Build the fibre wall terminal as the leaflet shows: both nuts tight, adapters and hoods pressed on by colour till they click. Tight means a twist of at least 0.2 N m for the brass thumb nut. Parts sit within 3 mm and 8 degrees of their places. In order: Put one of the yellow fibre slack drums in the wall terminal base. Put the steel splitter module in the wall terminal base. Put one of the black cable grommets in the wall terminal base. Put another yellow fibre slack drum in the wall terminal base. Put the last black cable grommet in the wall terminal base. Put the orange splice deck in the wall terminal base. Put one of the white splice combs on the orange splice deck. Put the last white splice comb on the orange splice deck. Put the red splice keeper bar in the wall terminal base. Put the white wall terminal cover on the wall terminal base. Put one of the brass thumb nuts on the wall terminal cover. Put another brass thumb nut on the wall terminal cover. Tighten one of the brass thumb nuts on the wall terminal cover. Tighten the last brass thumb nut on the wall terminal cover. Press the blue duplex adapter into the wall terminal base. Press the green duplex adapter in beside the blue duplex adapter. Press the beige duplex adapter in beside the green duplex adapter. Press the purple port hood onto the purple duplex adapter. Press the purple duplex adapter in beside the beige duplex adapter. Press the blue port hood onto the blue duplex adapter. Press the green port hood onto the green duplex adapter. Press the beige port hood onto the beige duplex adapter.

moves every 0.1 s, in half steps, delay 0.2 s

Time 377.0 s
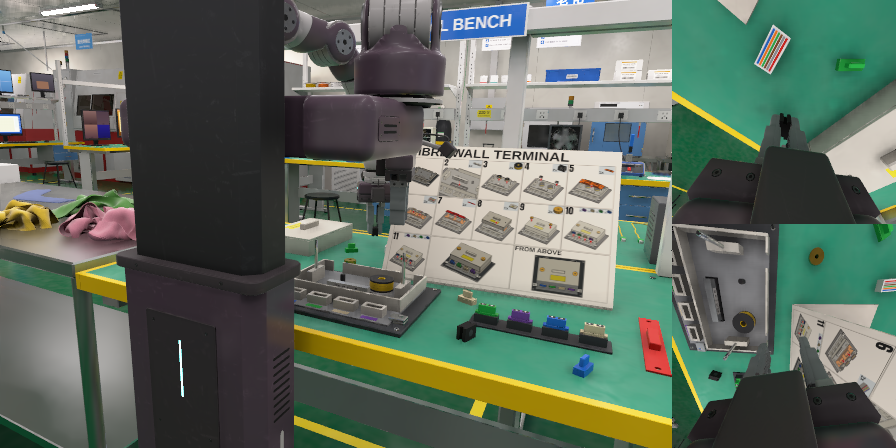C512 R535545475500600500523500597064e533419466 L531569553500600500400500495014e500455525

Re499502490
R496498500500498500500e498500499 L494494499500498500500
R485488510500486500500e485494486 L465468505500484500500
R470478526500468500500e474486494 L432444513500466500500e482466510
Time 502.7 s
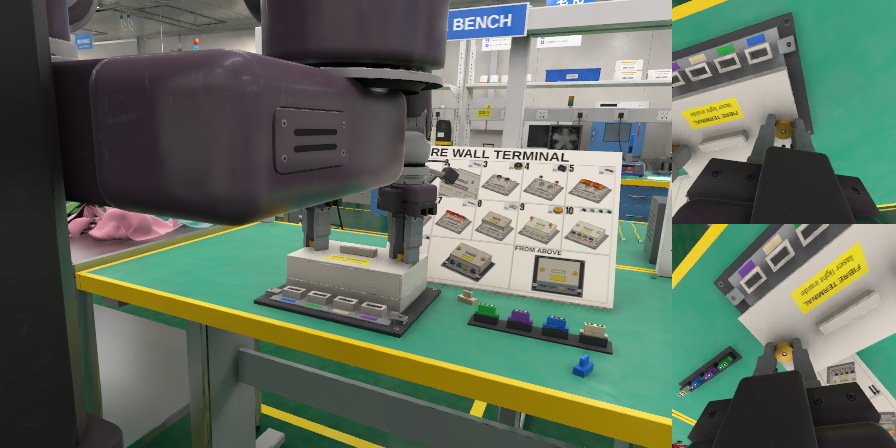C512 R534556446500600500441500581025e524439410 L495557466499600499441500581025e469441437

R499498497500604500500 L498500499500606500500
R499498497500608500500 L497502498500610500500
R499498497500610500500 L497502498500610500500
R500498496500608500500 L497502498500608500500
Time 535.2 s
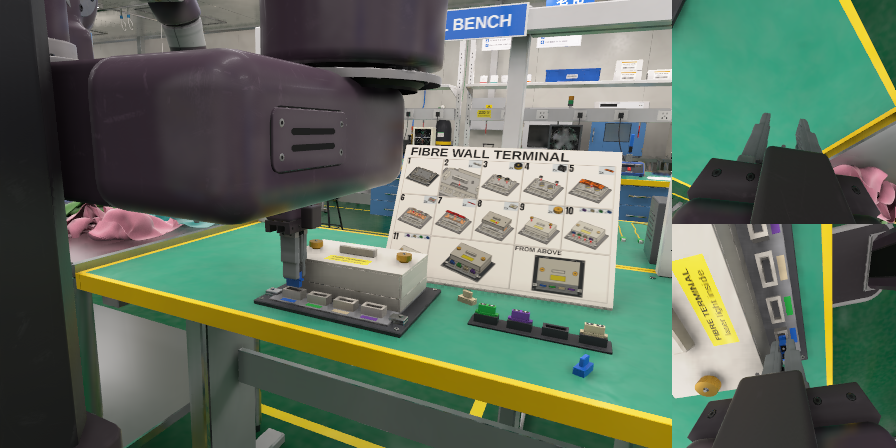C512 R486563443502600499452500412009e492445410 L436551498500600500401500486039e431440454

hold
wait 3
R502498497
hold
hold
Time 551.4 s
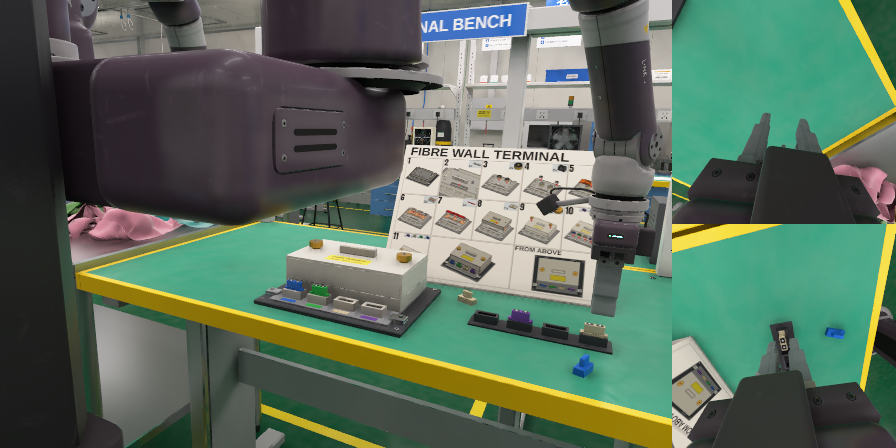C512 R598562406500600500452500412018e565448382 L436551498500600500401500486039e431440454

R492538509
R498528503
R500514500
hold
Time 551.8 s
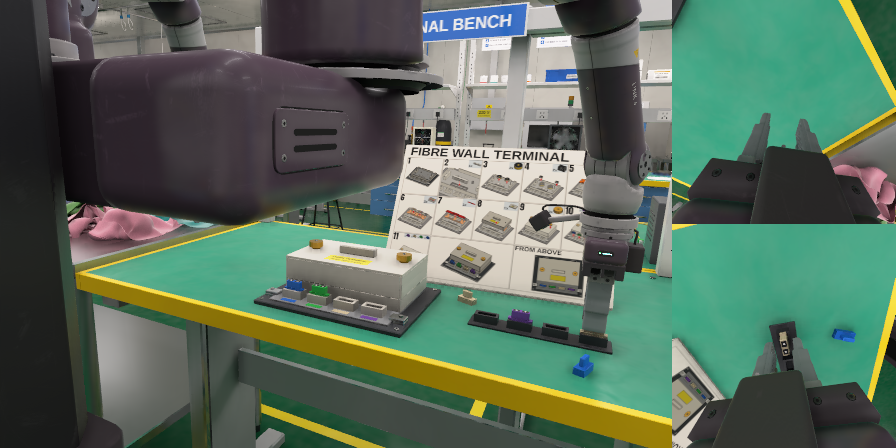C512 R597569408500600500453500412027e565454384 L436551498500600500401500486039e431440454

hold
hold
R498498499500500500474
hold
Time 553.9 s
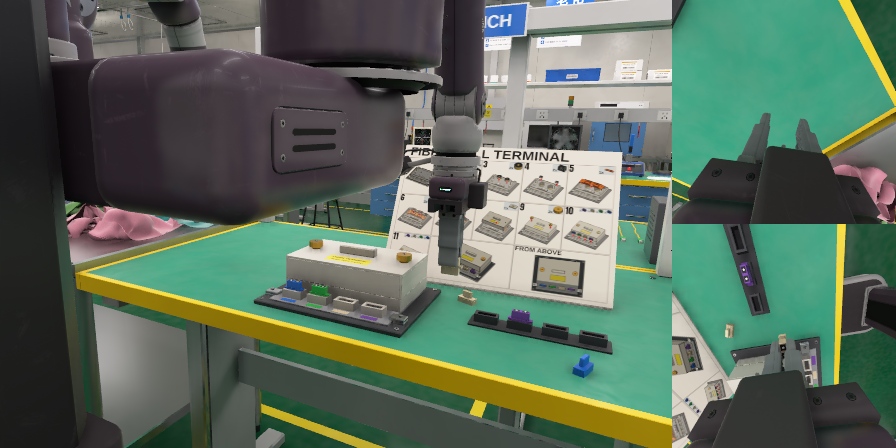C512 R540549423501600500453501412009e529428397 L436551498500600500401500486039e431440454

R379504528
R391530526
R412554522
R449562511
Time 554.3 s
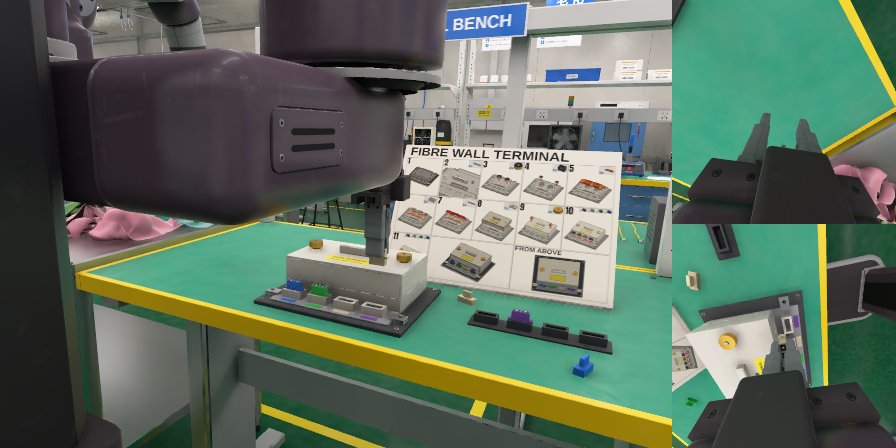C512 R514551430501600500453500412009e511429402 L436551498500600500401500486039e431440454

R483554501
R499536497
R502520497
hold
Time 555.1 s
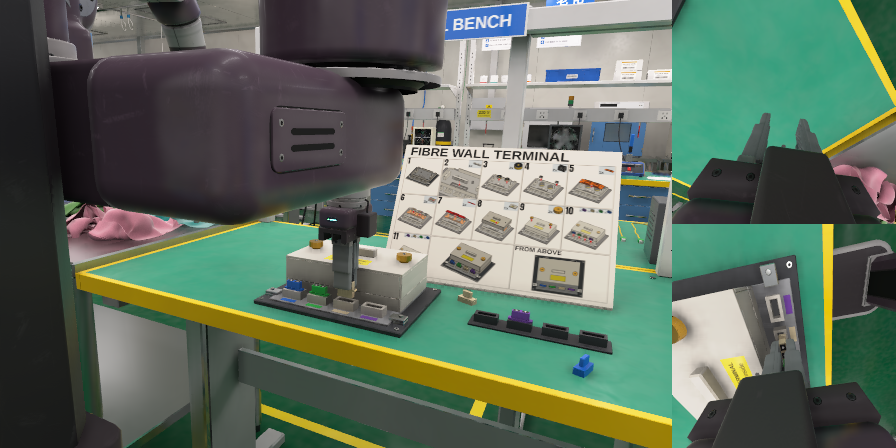C512 R508563431500600500453500412009e507440407 L436551498500600500401500486039e431440454

hold
hold
R502500497
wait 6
R500498500
R500500504
R500502507
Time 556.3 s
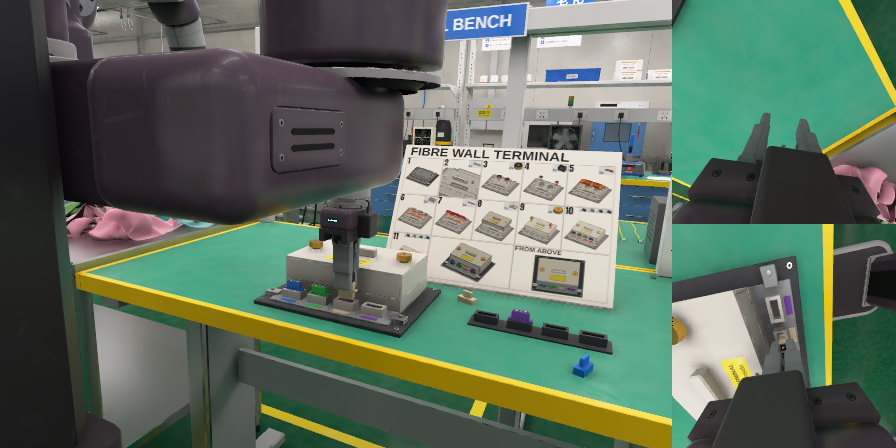C512 R508563431500600500453500412009e507440407 L436551498500600500401500486039e431440454

R500506504
R500508500
R501508498
R501510498
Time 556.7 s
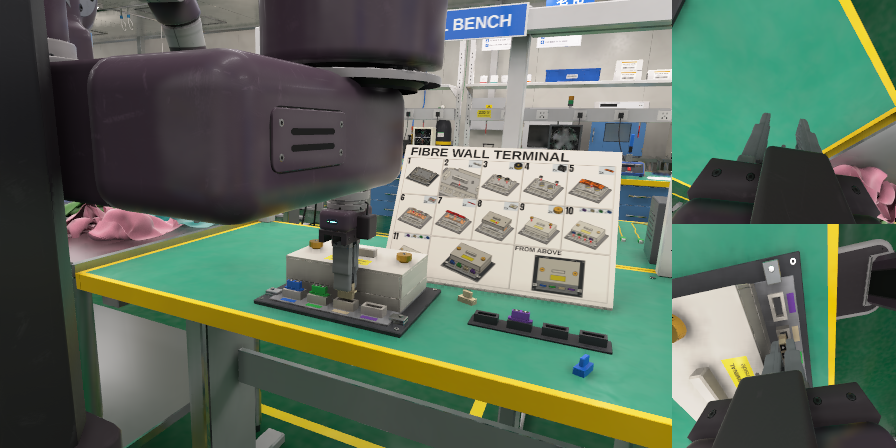C512 R508565433500600500453500412009e507442408 L436551498500600500401500486039e431440454

R499510497
R499514497
R500518500
R499516502
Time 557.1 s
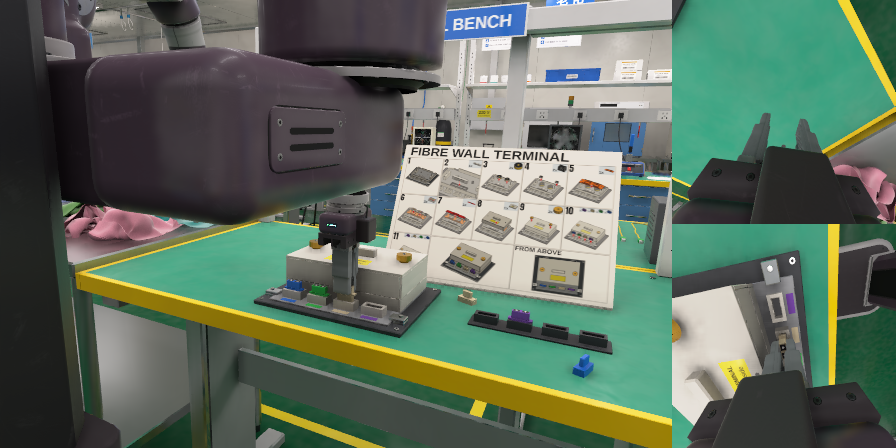C512 R508566432500600500453500412009e507444408 L436551498500600500401500486039e431440454

R499516502
R500518500
R500518500
R500500500
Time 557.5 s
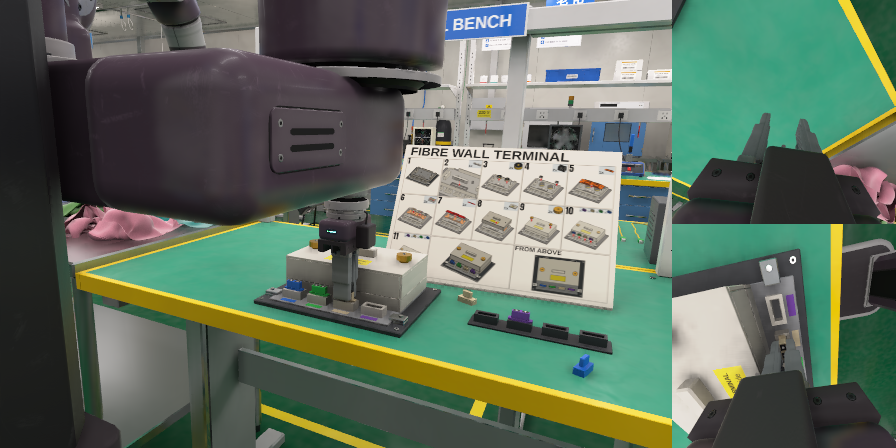C512 R508568432500600500453500412009e507445409 L436551498500600500401500486039e431440454

hold
hold
hold
hold
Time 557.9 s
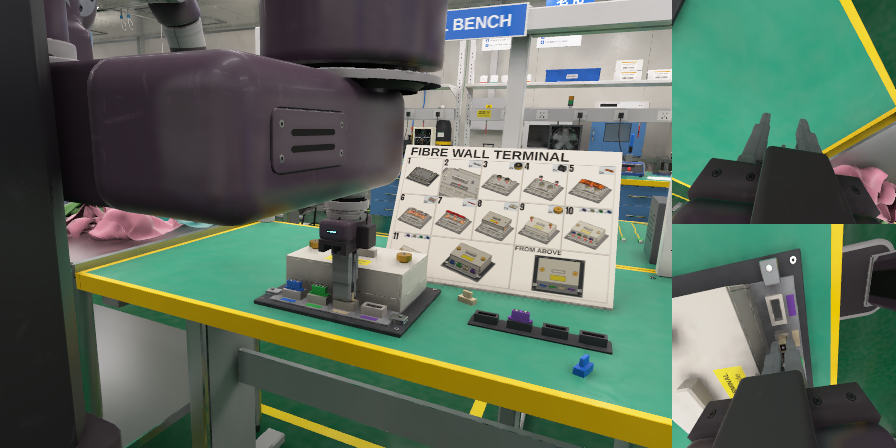C512 R508568432500600499453499412009e507445409 L436551498500600500401500486039e431440454

hold
R501498498500500500500
hold
hold
hold
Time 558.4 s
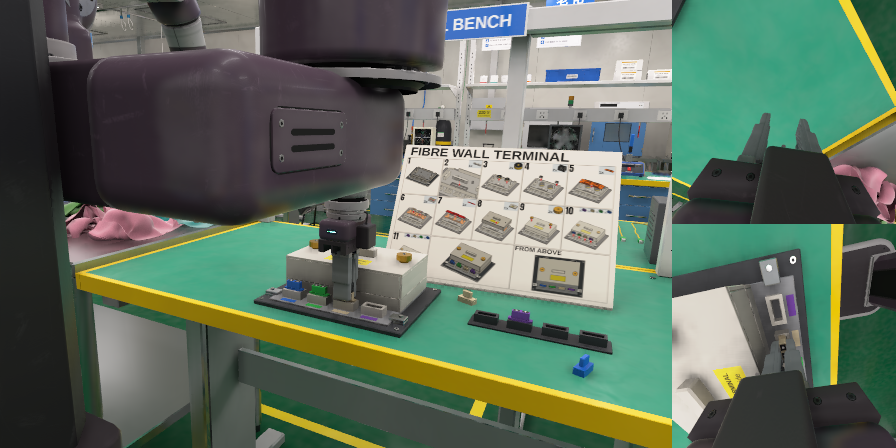C512 R508568432500600499453499412009e507445409 L436551498500600500401500486039e431440454

R501498498500500500514
R501498498500500500509
hold
hold
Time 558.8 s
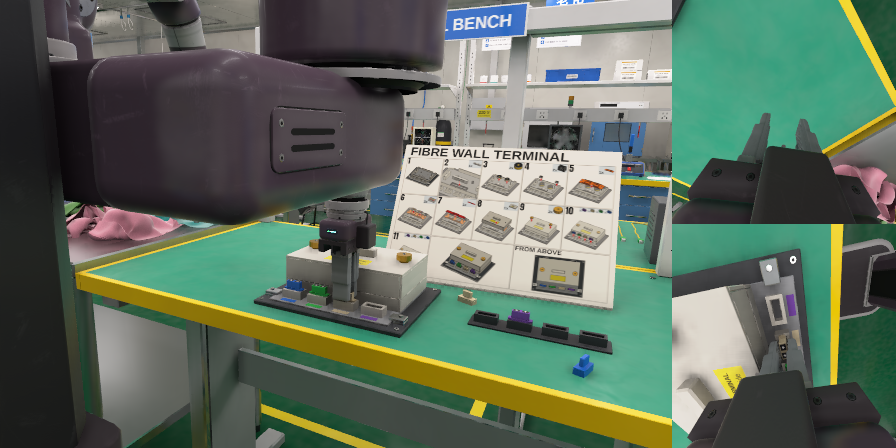C512 R508568433500600499453499412017e507445409 L436551498500600500401500486039e431440454

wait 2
R501480498503500499500
R503458499
R504434489500496500500
R509424470500490500500
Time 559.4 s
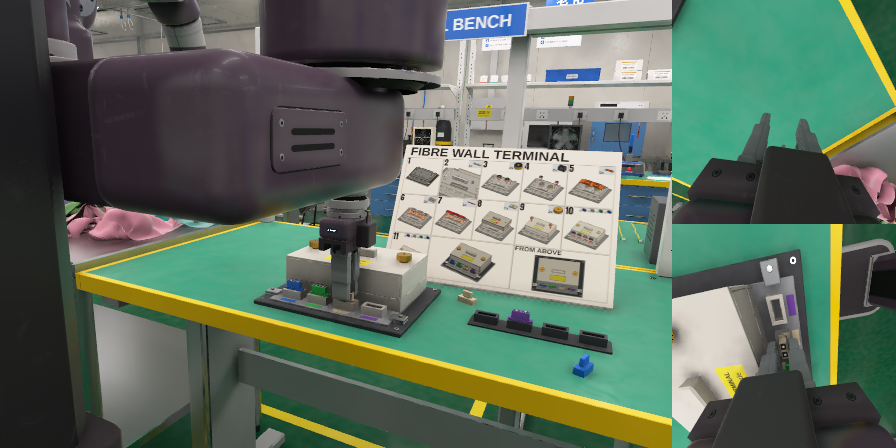C512 R508565433500600500453501412018e507441407 L436551498500600500401500486039e431440454

R517452436500482500500
R525490408498474499500
R523510402497474501500
R519512414499478502500
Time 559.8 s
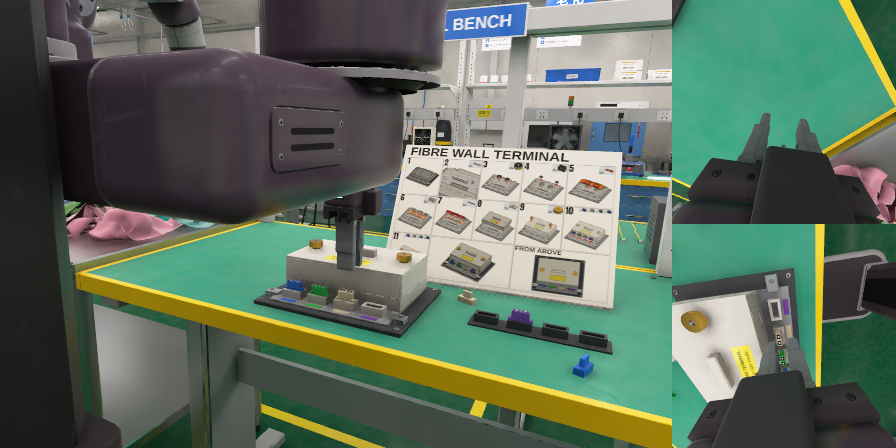C512 R511554423500600501462501407018e510430400 L436551498500600500401500486039e431440454

R516510435500486500500e516504481 Le500500500
R510506460500494500500e511506481 Le500498500
R504502477
hold
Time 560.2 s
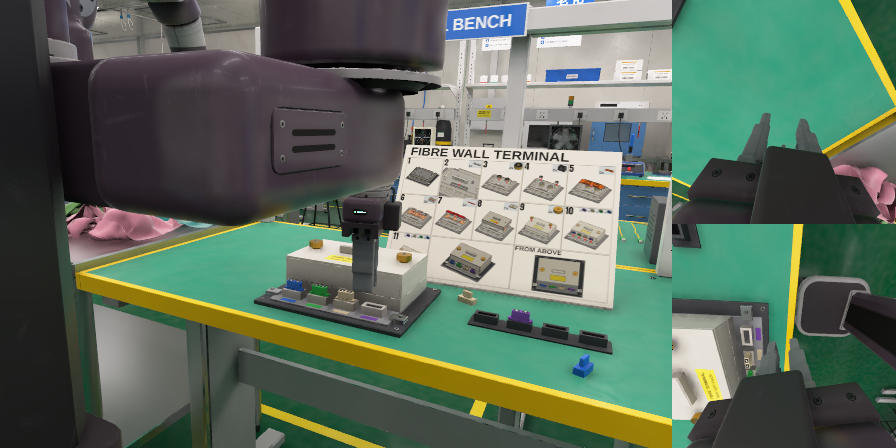C512 R515556408500600501475501403018e513430397 L436551498500600500401500486039e431440454

hold
hold
hold
hold
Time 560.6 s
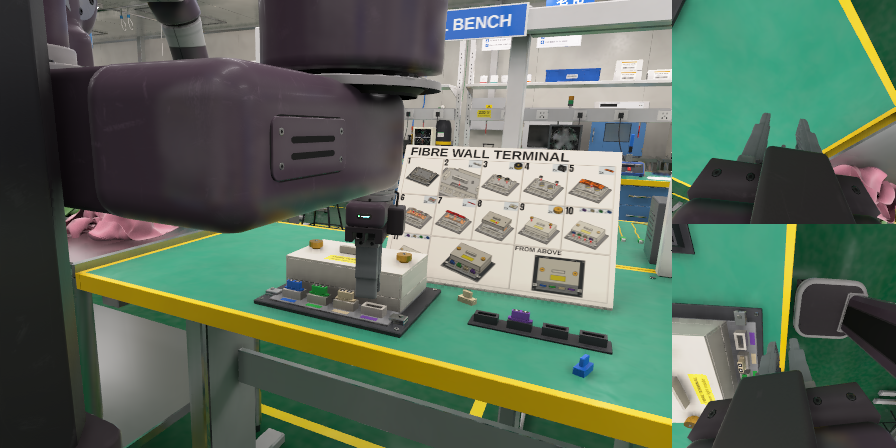C512 R515556405500600501476501403018e514430396 L436551498500600500401500486039e431440454

B505501495
B515502485
B526503474
B535504465
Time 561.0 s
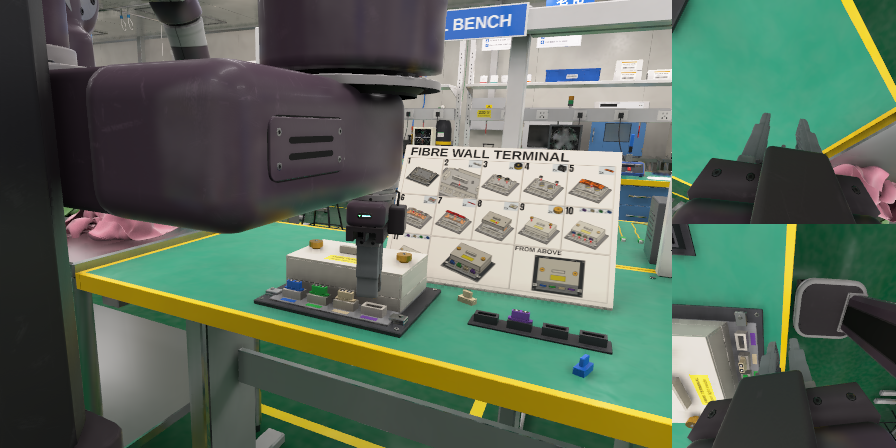C512 R517556406500600501473501404018e516430398 L440551500500600500401500488039e434440458

B544505456
B551506449
B556506444
B559506441
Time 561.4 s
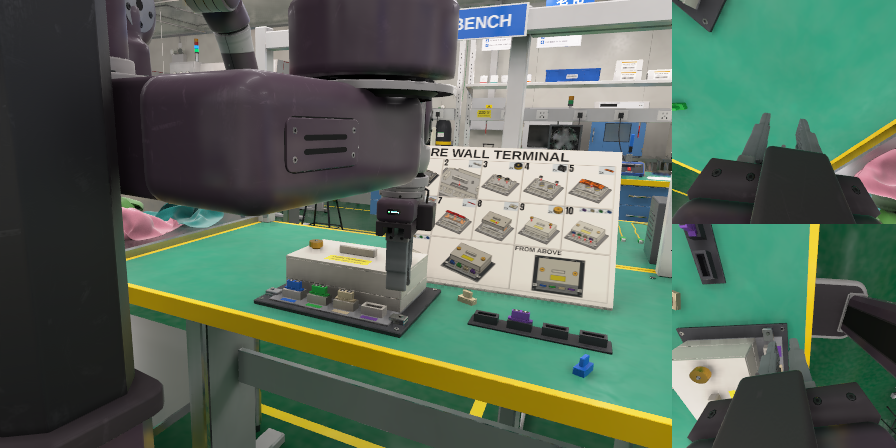C512 R531556416500600501461501408018e529430407 L467551519500600500400500501039e456440477

B561506438
B560506439
B558506442
B554506446
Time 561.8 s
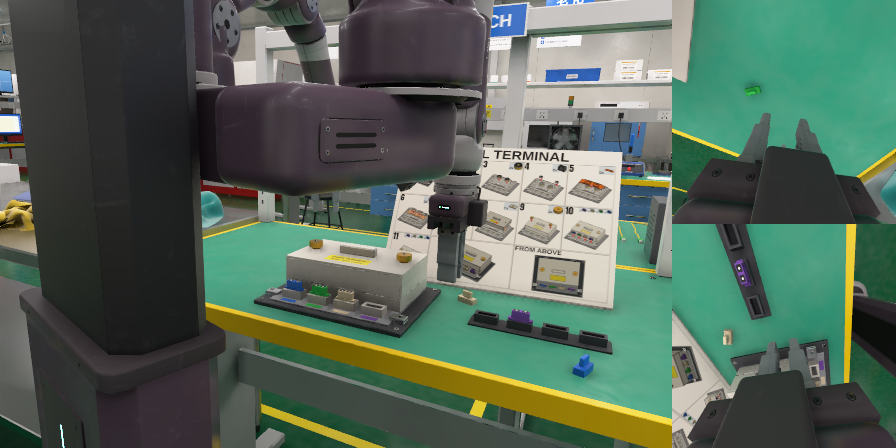C512 R554557425500600500445501417018e549430416 L510552538500600500402500519039e490440499

B547505453
R498498496500500500500 B539504460
B530504469
B521503479
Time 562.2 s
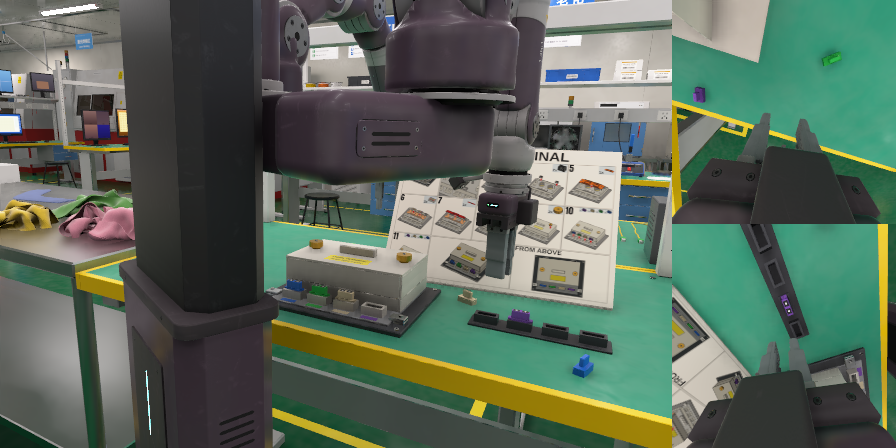C512 R573557430500600500433500426018e567430421 L545552548499600500406499534039e520439511

B510501490
hold
hold
hold
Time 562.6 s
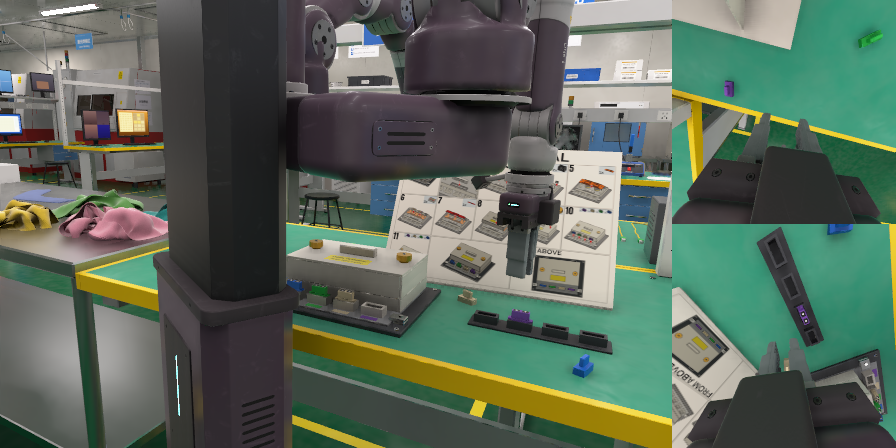C512 R577557430500600500430500428018e571430422 L555552549499600500407499537039e529439514

hold
hold
hold
hold
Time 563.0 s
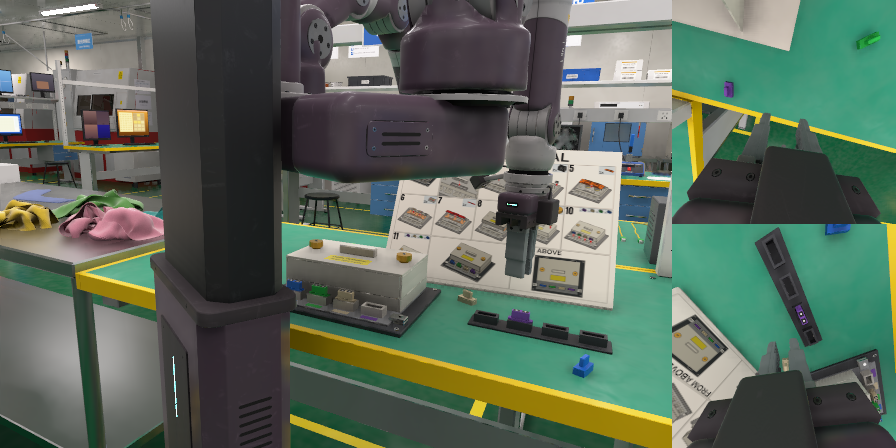C512 R577557430500600500430500428018e571430422 L555551549500600500407500537039e529440514

hold
hold
R498506476500484500509e517504503 L515504490500500500487
R497512454500468500500e529510494 L535514481
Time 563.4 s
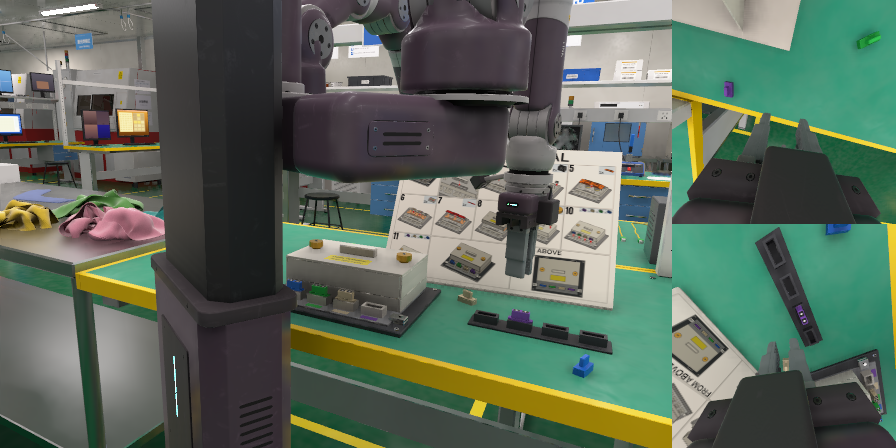C512 R577556430500600500430500428018e571430422 L555551549500600500407500537039e529440514

R498518445500462500500e530516488 L561524469500502500500
R496520449500466500500 L577530460
R496516467500480500500 L584532457501502498500
R497512489 L577532460501502498500
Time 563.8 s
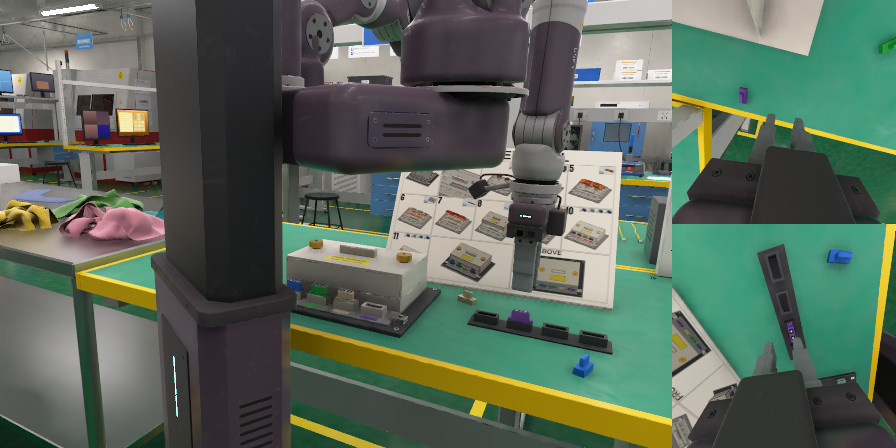C512 R577560420500600500451500413027e578433420 L567557544499600500408499538026e537446511

L557526471
L533520480
R498498499 L516512489
L504508493
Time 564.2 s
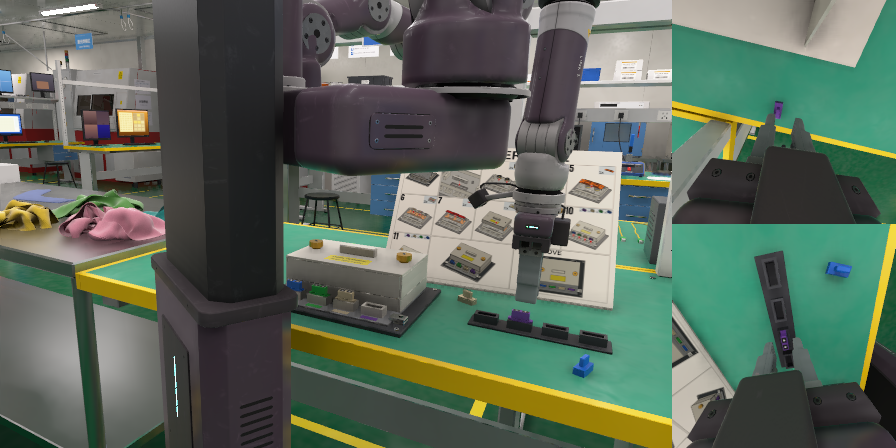C512 R577562418500600500453500412027e578435420 L580563537499600500408499539026e544454507

hold
hold
L500498500
hold
hold
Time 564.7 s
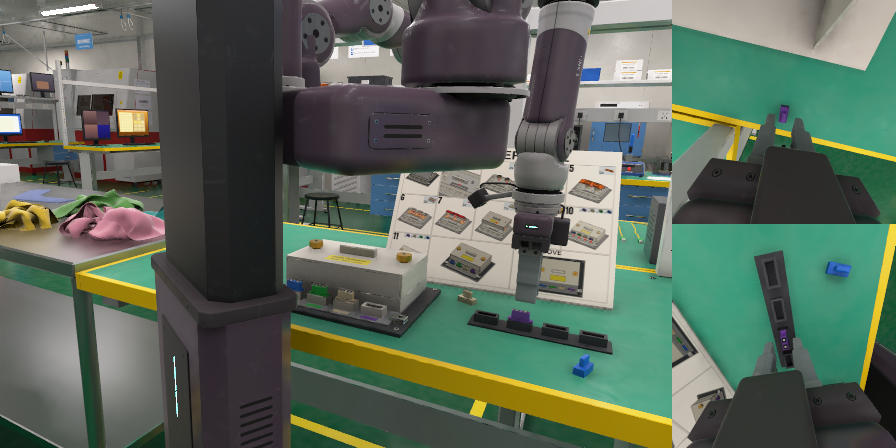C512 R577562418500600500453500412027e578435420 L581564537500600500408500539026e544456506

hold
R493518503 L500518500500498500500
R489538507 L503536502500496500500
R492538505 L503538502
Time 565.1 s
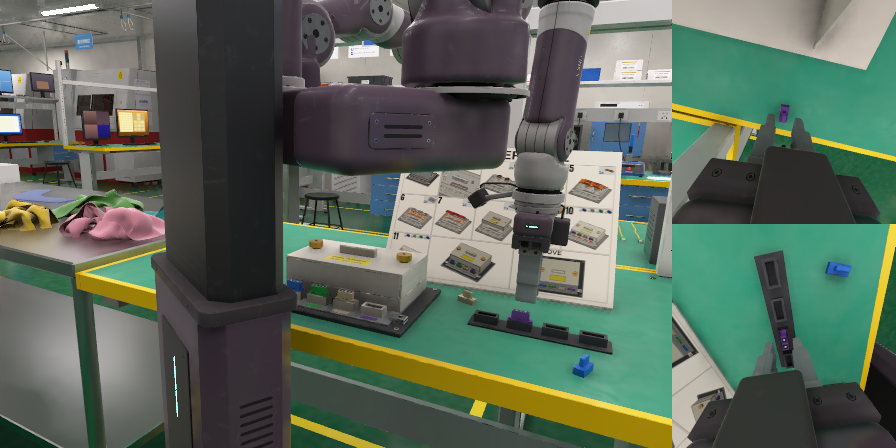C512 R576564419500600500453500412027e578437421 L581566537500600500408500538026e545458506

R497526501 L502528501
R497514498 L498514499
hold
hold
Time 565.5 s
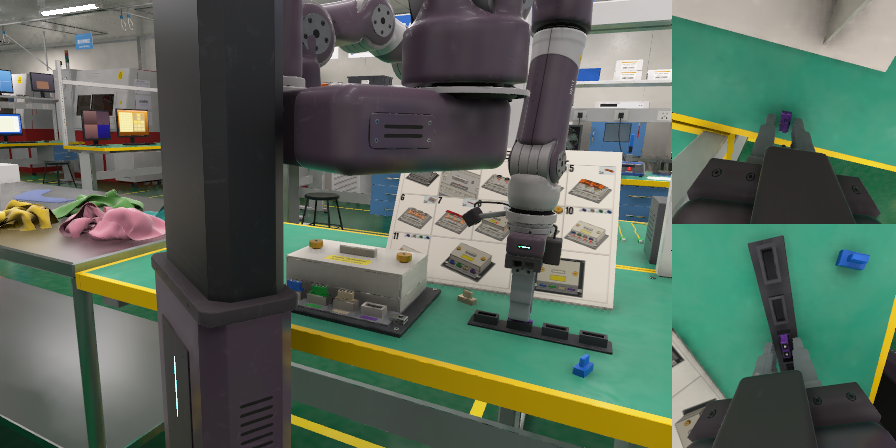C512 R575570420500600500453500412027e579443424 L582573538499600500407500537026e545464507

hold
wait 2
R500498500
hold
R500500500
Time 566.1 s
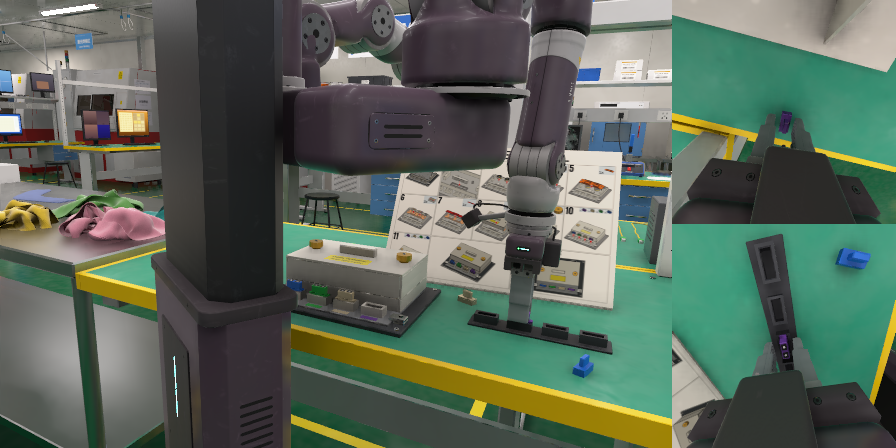C512 R575570420500600500453500412027e579443424 L582573538500600500407500537026e545464507

hold
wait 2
R499498497501500498474 L499498497500500500474
hold
L498498499
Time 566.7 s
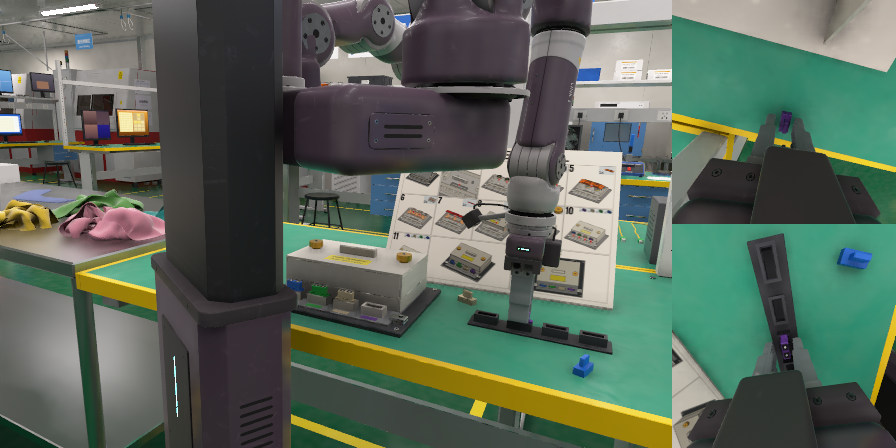C512 R575570420500600500453500412027e579443424 L582573538500600500407500537026e545464507

hold
hold
hold
R500476500 L499476497
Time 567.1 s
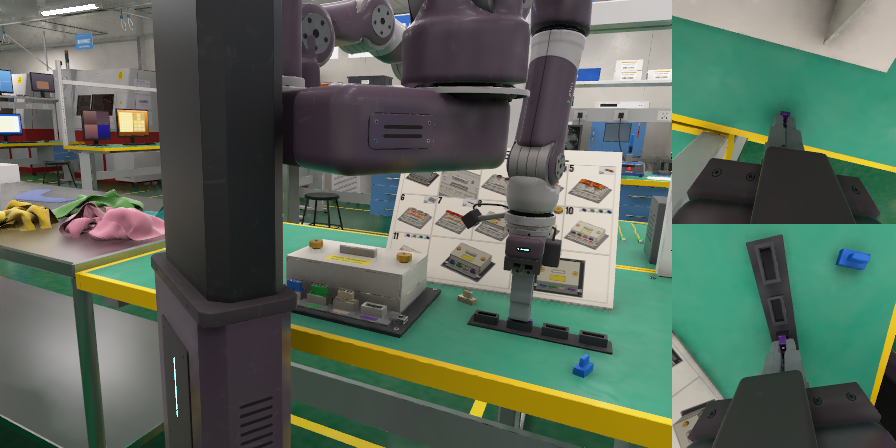C512 R575570419500600500453500412009e579443424 L582573538500600500407500537005e545464507

R497454498 L491454499
R477444479 L454448510500494500500
R459444459 L412452522500490500500
R459458459 L388456528500486500500
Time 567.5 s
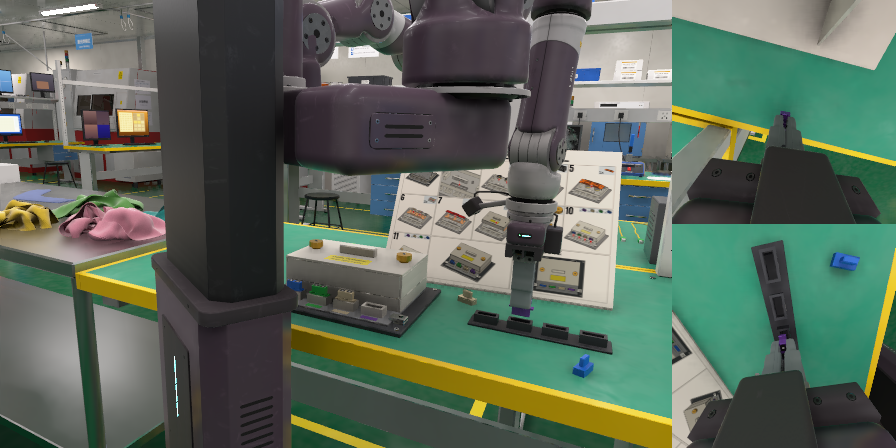C512 R573562418501600501453501412009e576435421 L578565539500600500407500536005e543455508

R471476471 L379464528499484502500
R486490485 L377468522498482503500
L378470513500482504500
L374472504501478503500
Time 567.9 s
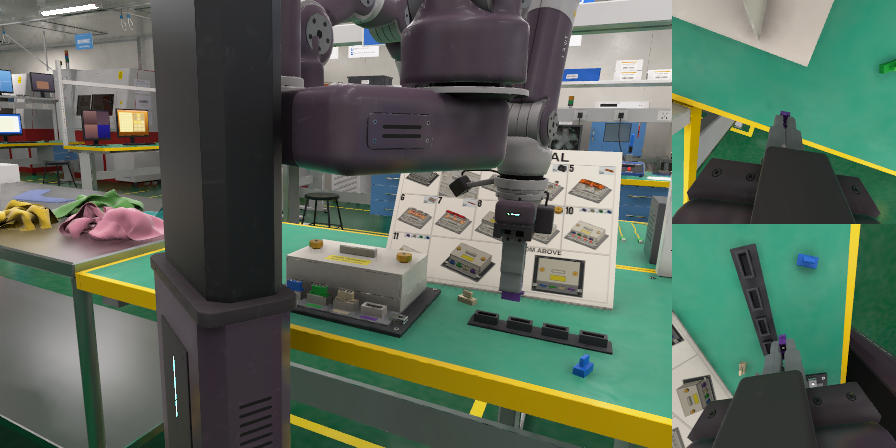C512 R567556412501600501453501412009e574430419 L552557544501600500403501524005e529441514

L375474491499476502500
L380472468499472502500
L392468443501468503500
L420460415501464503500
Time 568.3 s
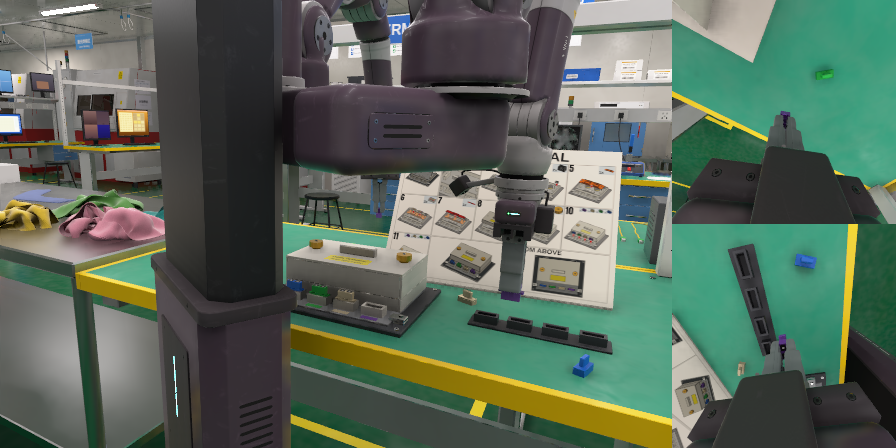C512 R567556412500600500453501412009e574430419 L526551542501600500400501506005e513430516

L451456391499464502500
L487460381497468501500
L517468378497472501500
L535474379497476501500
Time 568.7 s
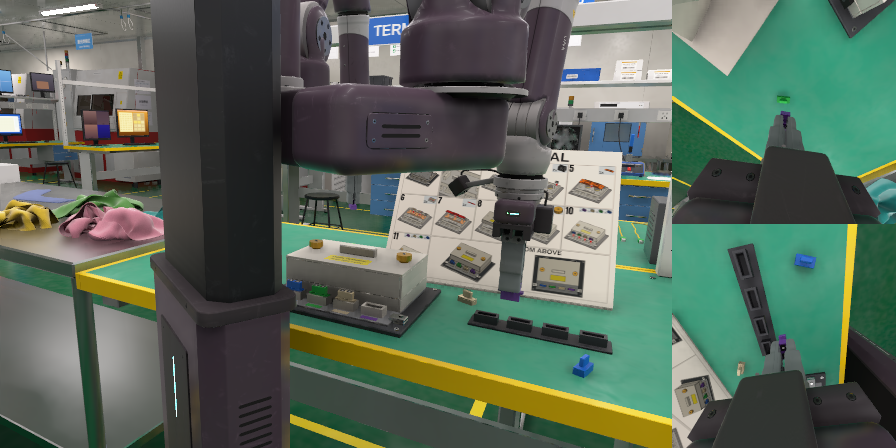C512 R567556412501600500453501412009e574430419 L515543521500600501402501480005e508418505

Re502500501 L545478378497478501500e541476415
L552486382497482501500
L556492394499486502500
L559502405499490502500
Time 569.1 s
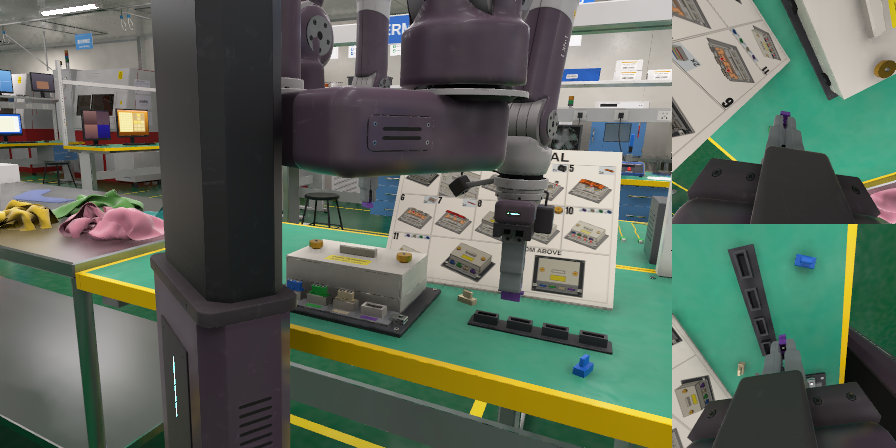C512 R567556412501600500453501412009e574430419 L524539495500600501407501464005e519412490

L559512417
L546510439
L530502462
L515498483497500498500
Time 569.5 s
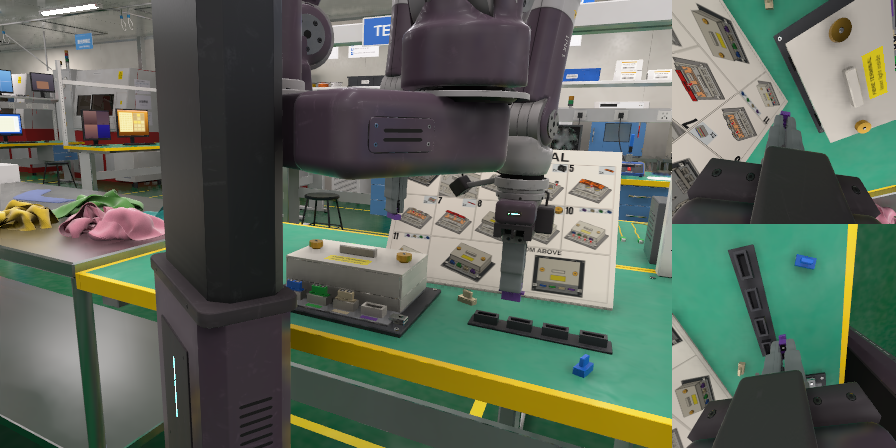C512 R568556412500600500453501412009e574430419 L535542477499600501408499460005e531415474

hold
hold
hold
hold
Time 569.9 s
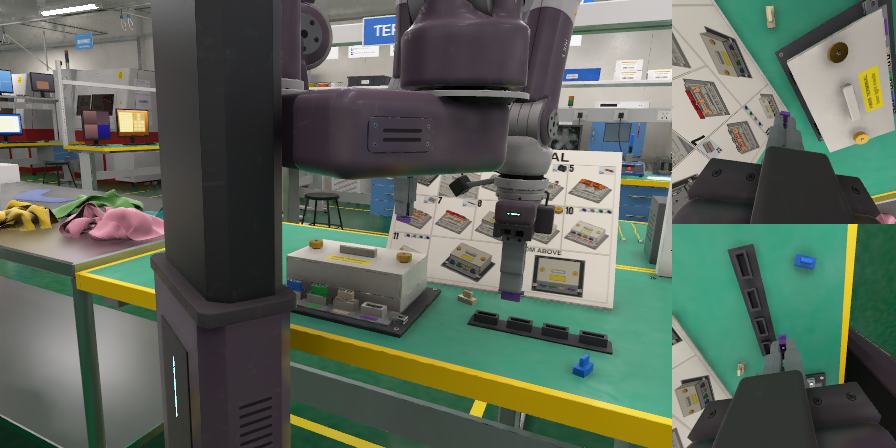C512 R567556412501600500453501412009e574430419 L537542475500600500408500460005e529415472

B493503506
B480508517
B467513527
B457517535
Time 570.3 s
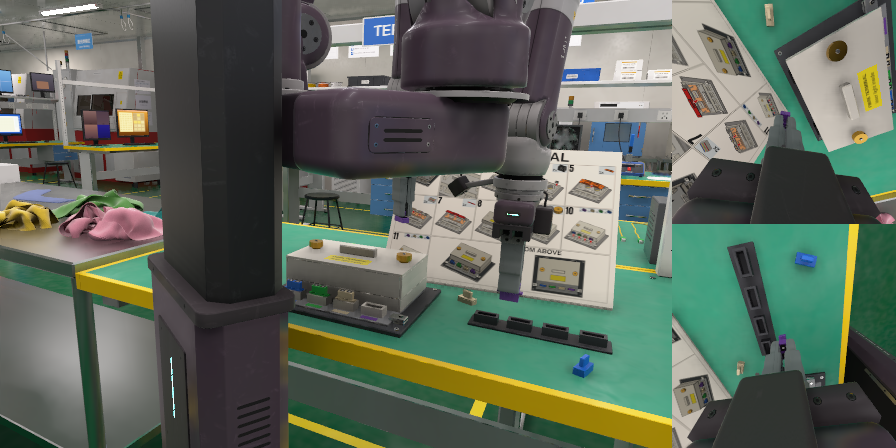C512 R565557413500600500455500411009e569430420 L533542475499600500409499458005e523415472

B450520542
B446522545
B447521544
B453518539
